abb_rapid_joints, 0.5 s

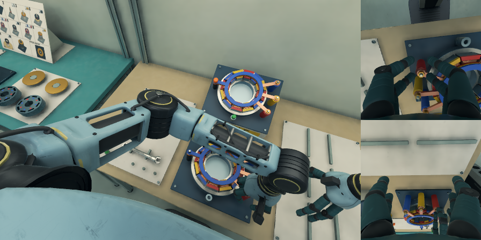R joints 81 86 -106 123 -92 60 36, 351 -291 987, 0 26 -97, -100 1 0, 112, tips 19 -66 132, 19 66 131, -19 66 131, -19 -66 131. L joints 64 -9 -95 88 69 -89 0, 276 -136 970, -9 2 -100, 13 99 0, 22, tips 19 19 131, 19 -19 131, -19 -19 131, -19 19 131. Torso joints 842. Base. Camera 119 24 1529, 51 21 -83, 38 -93 0
T_ROB_R: MoveAbsJ [80.7,85.7,-106.0,123.4,-92.4,60.3,35.6], vmax, fine, tool0;
T_ROB_R: g_MoveTo 111.7;
T_ROB_R: Set_thumb [18.9,-66.4,131.5];
T_ROB_R: Set_index [18.6,65.7,131.4];
T_ROB_R: Set_middle [-18.6,65.7,131.4];
T_ROB_R: Set_ring [-18.6,-65.9,131.1];
T_ROB_L: MoveAbsJ [63.7,-8.7,-94.6,87.5,69.1,-88.7,0.3], vmax, fine, tool0;
T_ROB_L: g_MoveTo 21.6;
T_ROB_L: Set_thumb [18.5,18.7,131.0];
T_ROB_L: Set_index [18.6,-19.1,131.3];
T_ROB_L: Set_middle [-18.6,-18.9,131.2];
T_ROB_L: Set_ring [-18.6,18.7,130.8];
Set_torso [841.7];
Set_base [0.0,0.0,0.0];

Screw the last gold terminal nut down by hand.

T_ROB_R: Set_thumb [19.0,-66.3,131.6];
T_ROB_R: Set_index [18.6,65.6,131.5];
T_ROB_R: Set_middle [-18.6,65.6,131.5];
T_ROB_R: Set_ring [-18.6,-66.6,131.2];
T_ROB_L: MoveAbsJ [59.9,-8.3,-92.2,87.3,64.7,-88.8,26.4], vmax, fine, tool0;
T_ROB_L: Set_thumb [18.5,18.4,131.8];
T_ROB_L: Set_index [18.6,-18.7,131.2];
T_ROB_L: Set_middle [-18.6,-19.3,130.6];
T_ROB_L: Set_ring [-18.6,18.1,131.0];
Set_base [0.2,0.1,0.0];
